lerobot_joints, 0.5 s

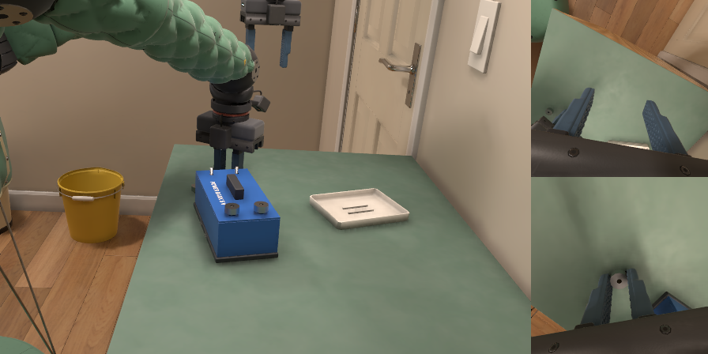R joints -51 137 52 122 109 -69 6, 640 -178 18, 0 0 -100, 87 -49 0, 20. L joints 112 30 -89 101 -69 98 -6, 716 19 203, -1 0 -100, 98 20 -1, 60. Torso joints 456. Camera 598 -1126 416, 11 92 -38, 99 -9 7
{"right_j1.pos": -50.7, "right_j2.pos": 136.7, "right_j3.pos": 52.0, "right_j4.pos": 122.2, "right_j5.pos": 109.3, "right_j6.pos": -68.7, "right_j7.pos": 5.6, "right_grip.pos": 18, "left_j1.pos": 111.9, "left_j2.pos": 29.8, "left_j3.pos": -89.3, "left_j4.pos": 100.5, "left_j5.pos": -69.3, "left_j6.pos": 97.7, "left_j7.pos": -6.4, "left_grip.pos": 55, "t1.pos": 455.8}

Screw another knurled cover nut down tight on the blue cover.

{"right_j1.pos": -50.7, "right_j2.pos": 135.7, "right_j3.pos": 54.5, "right_j4.pos": 121.9, "right_j5.pos": 110.4, "right_j6.pos": -71.3, "right_j7.pos": -4.8, "right_grip.pos": 13, "left_j1.pos": 111.8, "left_j2.pos": 29.8, "left_j3.pos": -89.3, "left_j4.pos": 100.6, "left_j5.pos": -69.3, "left_j6.pos": 97.7, "left_j7.pos": -6.4, "left_grip.pos": 55, "t1.pos": 456.1}
